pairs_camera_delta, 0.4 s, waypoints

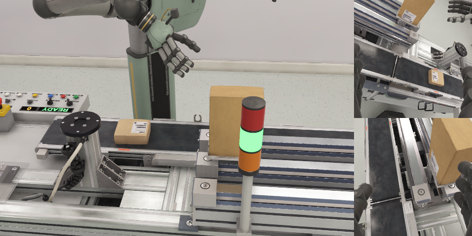R 39 -179 1304, 78 61 16, -28 55 -78, 112, tips 0 -65 145, 23 65 147, 0 65 147, -23 65 147. L 297 -474 1580, -25 87 -42, -91 -35 -19, 126, tips 0 76 145, 23 -74 147, 0 -74 147, -23 -74 147. Camera 931, -3 -83 -55

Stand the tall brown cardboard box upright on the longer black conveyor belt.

R: position x=+44 y=+29 z=-63 rotation rx=+0.2 ry=-5.3 rz=+1.0 grip=-4 thumb thumb_x=+0 thumb_y=+3 thumb_z=-1 index index_x=+0 index_y=-3 index_z=-1 middle middle_x=+0 middle_y=-3 middle_z=-1 ring ring_x=+0 ring_y=-3 ring_z=-1 | L: position x=+1 y=+0 z=+0 rotation rx=+0.0 ry=+0.0 rz=+0.1
